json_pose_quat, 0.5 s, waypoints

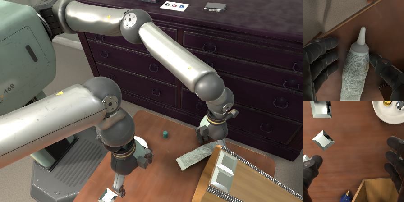R 555 -63 124, 0 0 -100, 0 100 0, 99, tips 0 -59 145, 23 57 147, 0 57 147, -23 57 147. L 721 185 20, 5 -3 -100, 82 -58 6, 48, tips 0 34 145, 23 -32 147, 0 -32 147, -23 -31 147. Camera 757 -224 698, -37 56 -75, 88 47 -8
{"right": {"position": [0.555, -0.063, 0.124], "rotation": [0.001, 0.000, -1.000, 0.001], "gripper": 0.099, "thumb": [0.000, -0.059, 0.145], "index": [0.023, 0.057, 0.147], "middle": [0.000, 0.057, 0.147], "ring": [-0.023, 0.057, 0.147]}, "left": {"position": [0.721, 0.185, 0.020], "rotation": [0.025, 0.888, 0.460, 0.014], "gripper": 0.048, "thumb": [0.000, 0.034, 0.145], "index": [0.023, -0.032, 0.147], "middle": [0.000, -0.032, 0.147], "ring": [-0.023, -0.031, 0.147]}}

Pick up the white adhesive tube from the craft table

{"right": {"position": [0.555, -0.063, 0.123], "gripper": 0.085, "thumb": [0.000, -0.055, 0.145], "index": [0.023, 0.049, 0.147], "middle": [0.000, 0.049, 0.147], "ring": [-0.023, 0.049, 0.147]}, "left": {"position": [0.718, 0.186, 0.016], "rotation": [0.001, 0.888, 0.459, 0.001], "gripper": 0.026, "thumb": [0.000, 0.019, 0.142], "index": [0.023, -0.022, 0.146], "middle": [0.000, -0.023, 0.145], "ring": [-0.023, -0.022, 0.145]}}
